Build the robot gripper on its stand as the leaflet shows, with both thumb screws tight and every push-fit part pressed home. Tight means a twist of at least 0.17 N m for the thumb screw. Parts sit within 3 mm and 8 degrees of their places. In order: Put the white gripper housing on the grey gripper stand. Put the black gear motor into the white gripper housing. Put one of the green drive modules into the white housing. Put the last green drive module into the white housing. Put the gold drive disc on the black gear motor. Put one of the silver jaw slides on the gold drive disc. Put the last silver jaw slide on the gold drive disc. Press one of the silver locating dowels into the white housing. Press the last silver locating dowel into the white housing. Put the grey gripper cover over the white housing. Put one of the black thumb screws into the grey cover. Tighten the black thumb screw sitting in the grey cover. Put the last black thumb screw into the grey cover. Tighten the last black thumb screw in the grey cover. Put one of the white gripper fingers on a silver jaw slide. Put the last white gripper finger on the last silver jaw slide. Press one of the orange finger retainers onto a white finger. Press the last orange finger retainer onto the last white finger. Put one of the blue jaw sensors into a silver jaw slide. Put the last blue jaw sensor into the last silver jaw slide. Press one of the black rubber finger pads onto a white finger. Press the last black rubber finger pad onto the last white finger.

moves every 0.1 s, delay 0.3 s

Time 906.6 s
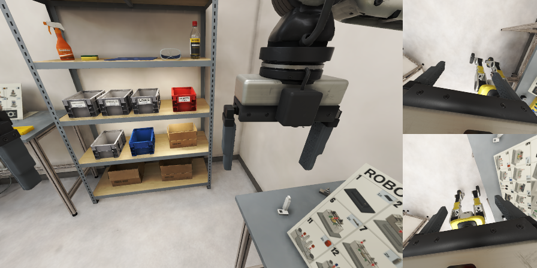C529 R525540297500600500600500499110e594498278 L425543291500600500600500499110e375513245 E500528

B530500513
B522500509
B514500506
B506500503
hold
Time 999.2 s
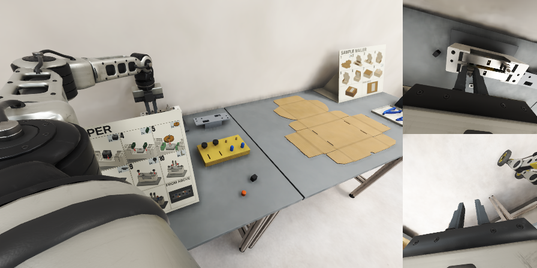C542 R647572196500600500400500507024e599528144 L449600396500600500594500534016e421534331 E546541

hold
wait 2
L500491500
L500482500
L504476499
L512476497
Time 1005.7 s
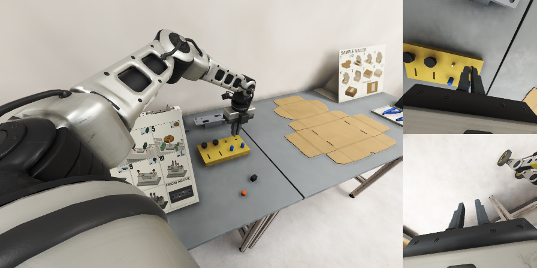C542 R647572195500600500400500507024e599528144 L536611378500600500594500534007e484526341 E546541

L439483513
L440483512
L440484513e452504489
L440484513
L439484513
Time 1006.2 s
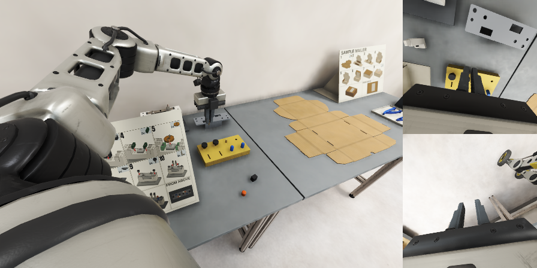C542 R647572196500600500400500507024e599528144 L503599385501600501594499534007e448524342 E546541

L440483513
L440483513
L440484514
L440485514
L441489513
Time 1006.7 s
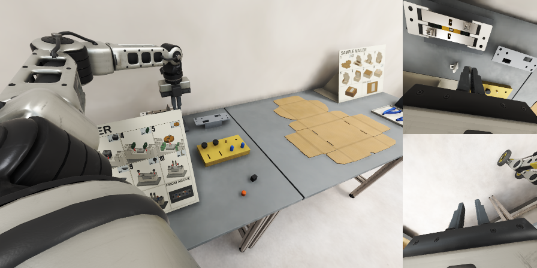C542 R647572196500600500400500507024e599528144 L473591392501600500594499534007e430526336 E546541

L444497512
L456511509
L470523507
L484525504
L494519502
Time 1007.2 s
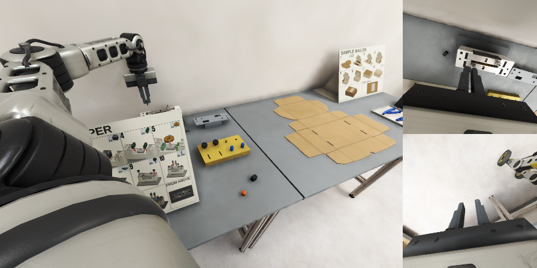C542 R647572196500600500400500507024e599528144 L442586399501600500594499534007e420529331 E546541

L499510501
hold
hold
hold
L501501499499500500500
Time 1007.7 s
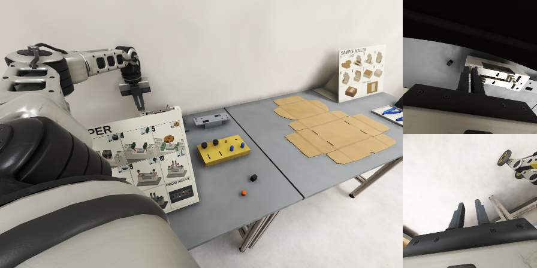C542 R647572195500600500400500507024e599528144 L436596401500600500594500534007e421531331 E546541

L501502499
L500502499
L500502500
hold
hold
hold
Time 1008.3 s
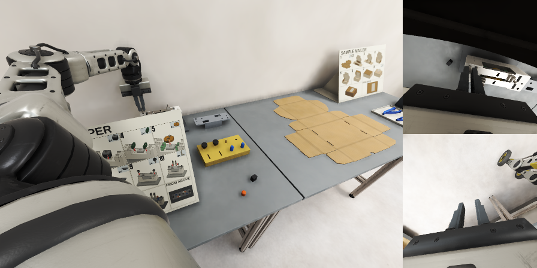C542 R647572196500600500400500507024e599528144 L436597400500600499594500534007e421531331 E546541

L500501500
L500502500499500500500
L499503500
L500504500
hold
hold
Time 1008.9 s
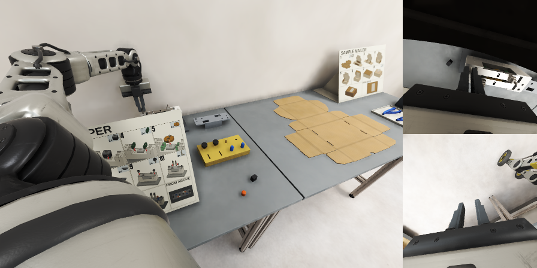C542 R647572196500600500400500507024e599528144 L436597401500600499594501534007e422531331 E546541

hold
L500505500
L500510500
L500513500
L499515500
L499515500
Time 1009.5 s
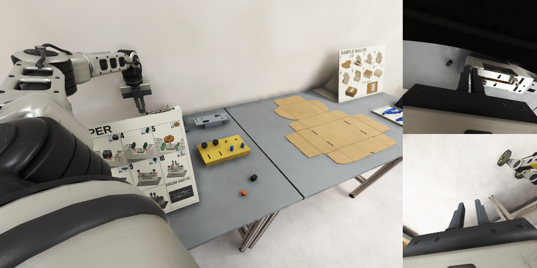C541 R647572196500600500400500507024e599528144 L436599401500600499594501534007e422531332 E546541

L500514499
hold
hold
L499508499
L499503500498500501511
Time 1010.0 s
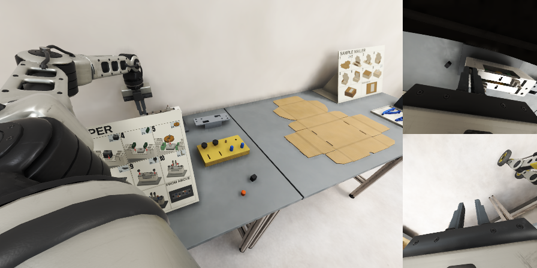C541 R647572196500600500400500507024e598528145 L436601402500600500594500534007e422532333 E546541

L500501500
L501501500
hold
L502501500500501499500
hold
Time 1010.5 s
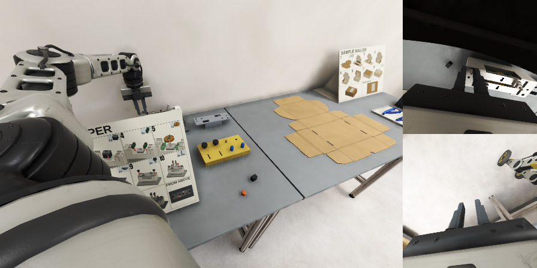C542 R647572195500600500400500507024e599528144 L436601401499600499594501534017e422531332 E546541

hold
L501493500
L501485499
L504478497
L511473494
L524472486
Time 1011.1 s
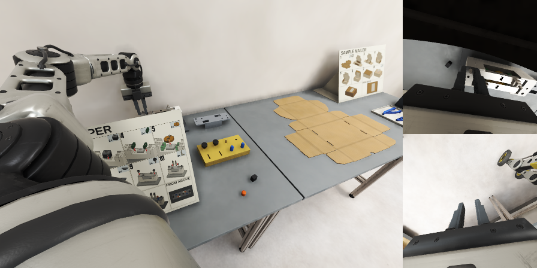C542 R647572195500600500400500507024e599528143 L436600401500600499594501534018e422531332 E546541

L536473479
L542475475
L544478474
L545479474500500500500
L544480475
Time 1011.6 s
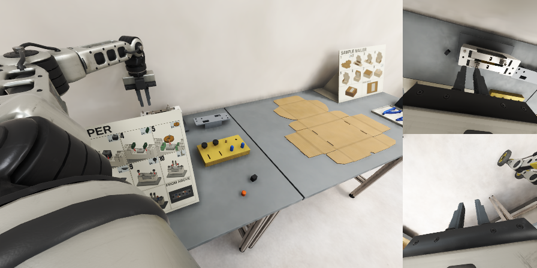C542 R647572196500600500400500507024e599528144 L446586395500600499594501534018e418531329 E546541

L538483478
L530486482
L522490487
L515493492
L508497496
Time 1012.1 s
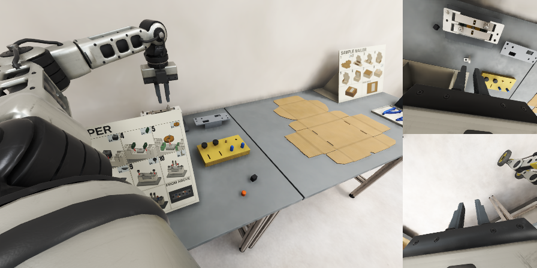C542 R647572196500600500400500507024e599528144 L468575381499600500594501534018e419529330 E546541

hold
hold
hold
hold
B500500501
B500500505
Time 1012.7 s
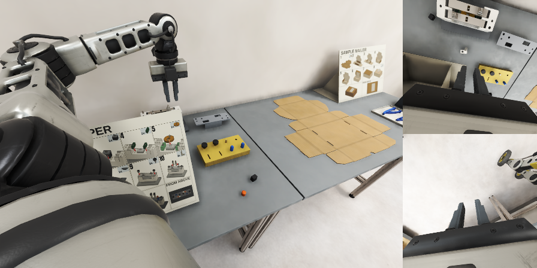C542 R647572196500600500400500507024e599528144 L475571377500600499594501534018e421528331 E546541

B500500513
B500500523
R500500501 L499500500 B500500533
B500500542
R500500501 L499500500 B500500550
R500500501 L499500500 B500500558
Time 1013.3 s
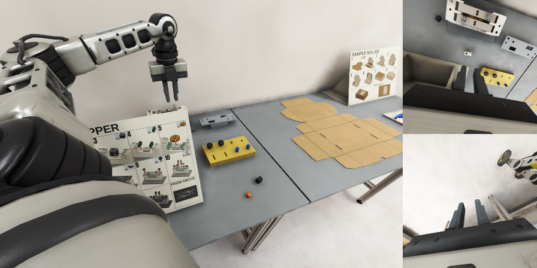C542 R647572196500600500400500507024e599528144 L475571377500600499594501534018e421528331 E546541

B500500564
L499500500 B500500569
B500500574
R500500501 L500500500501499500500 B500500577
B500500579
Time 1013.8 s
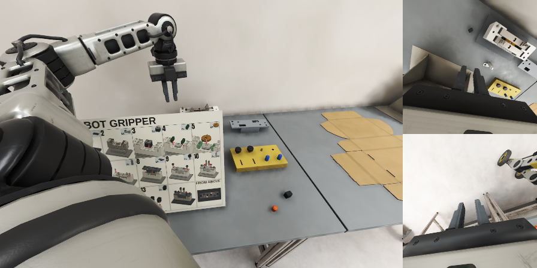C542 R648572196500600500400500507024e597528141 L475571377500600499594501534018e424528333 E546541

L500500500500500500500 B500500580
B500500580
B500500579
B500500576
B500500572
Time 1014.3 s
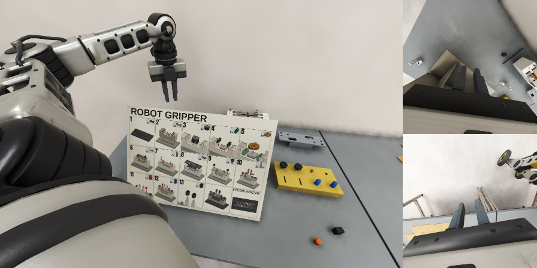C542 R648572196500600500400500507024e597528141 L475571377500600500594500534018e424528333 E546541

B500500567
R500500499 B500500562
B500500555
B500500546
R500500499 L501500500 B500500538
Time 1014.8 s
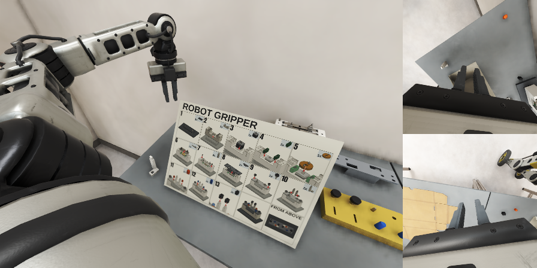C542 R648572196500600500400500507024e597528142 L475571377500600500594500534018e423528332 E546541

B500500529
B500500520
R500500499 L501500499 B500500510
L502500500 B500500506
R500500499 L501500500 B501500512
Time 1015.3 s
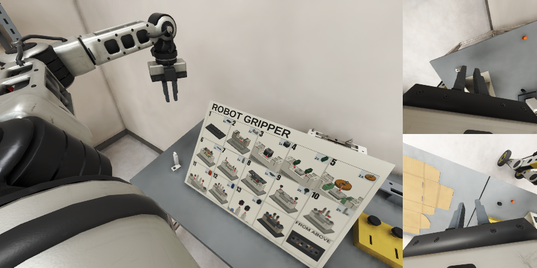C542 R648572196500600500400500507024e598528143 L475571377500600500594500534018e422528331 E546541

B502500526
R500500502 B503500539
L498500500 B504500550
R500500501 B505500559
B506500567
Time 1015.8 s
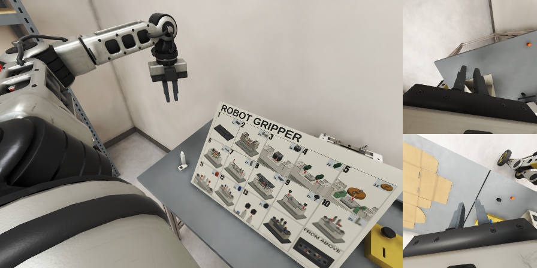C542 R647572196500600500400500507024e597528142 L475571377500600500594500534018e423528332 E546541

B506501572
R500500501 B506501575
L499501500 B506501576
L499500500 B506500574
L500500500 B506500569
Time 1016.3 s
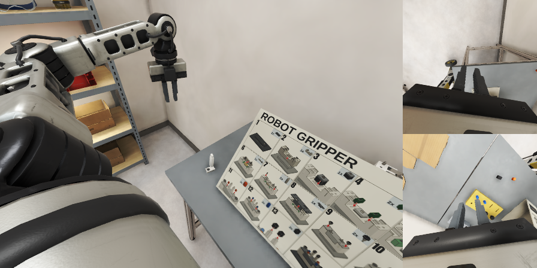C542 R648572196500600500400500507024e596528141 L475571377500600500594500534018e424528333 E546541

B505500563
B504500555
L500500500 B503500544
R500500499 B503500532
R500500498 L501500500 B502500520
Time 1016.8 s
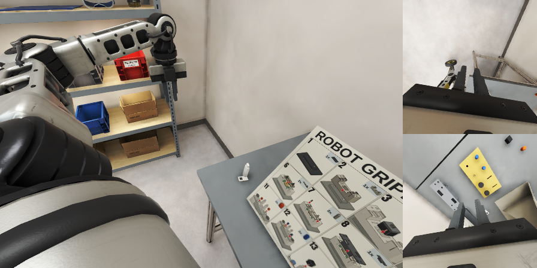C542 R648572196500600500400500507024e599528144 L475572377500600500594500534018e421528331 E546541

L502500500
R500500498
R500500499
hold
hold
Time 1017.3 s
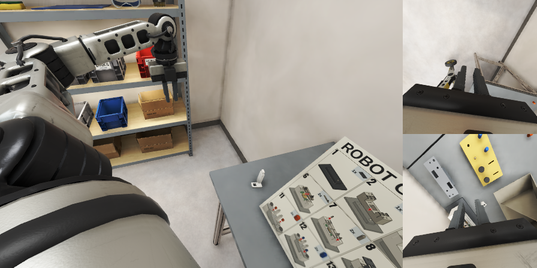C542 R648572196500600500400500507024e599528144 L475572377500600500594500534018e421528331 E546541

hold
hold
E498500
E485500
E462500
E433500
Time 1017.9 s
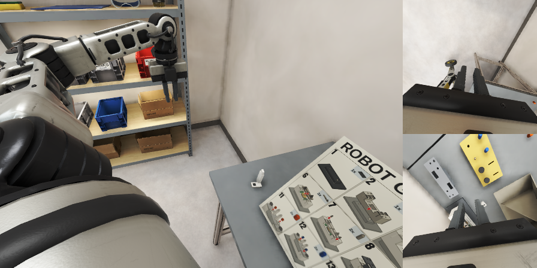C542 R648572196500600500400500507024e599528144 L475572377500600500594500534018e421528331 E546541

E404500
E378500
E357500
E342500
E335500
